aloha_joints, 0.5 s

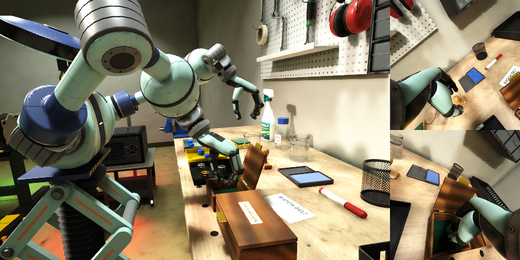R joints -46 142 48 129 -107 75 -62, 484 -200 66, 1 0 -100, 86 -50 0, 21, tips 15 30 124, 21 65 125, 3 66 125, -12 61 122. L joints 108 11 -82 80 73 -88 64, 601 -44 209, -2 0 -100, -100 9 2, 35, tips 15 -22 125, 21 -72 125, 4 -72 125, -12 -72 122. Torso joints 310. Camera 342 -791 327, 11 97 -20, 99 -12 -6
[1.888, 0.185, -1.437, 1.396, 1.272, -1.534, 1.114, 0.36, 0.015, -0.022, 0.125, 0.021, -0.072, 0.125, 0.004, -0.072, 0.125, -0.012, -0.072, 0.122, -0.799, 2.475, 0.839, 2.255, -1.864, 1.311, -1.083, 0.21, 0.015, 0.030, 0.124, 0.021, 0.065, 0.125, 0.003, 0.066, 0.125, -0.012, 0.061, 0.122, 0.310]

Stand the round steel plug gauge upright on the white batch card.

[1.887, 0.187, -1.437, 1.400, 1.272, -1.534, 1.117, 0.36, 0.015, -0.021, 0.125, 0.021, -0.072, 0.126, 0.004, -0.072, 0.125, -0.012, -0.072, 0.122, -0.796, 2.433, 0.929, 2.241, -1.810, 1.384, -1.154, 0.05, 0.017, 0.052, 0.116, 0.021, 0.051, 0.120, 0.005, 0.057, 0.122, -0.012, 0.061, 0.122, 0.311]
